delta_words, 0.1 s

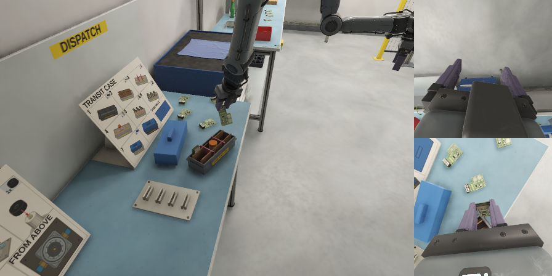R 61 561 888, -17 90 39, 91 0 41, 30. L 954 531 1223, 0 100 0, -50 0 -86, 94. Base. Camera 708, 0 64 77, 100 1 0

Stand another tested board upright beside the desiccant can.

R left 8 up 5 near 20 tipaway 6 ccw 6 tipleft 3 close 5 L right 0
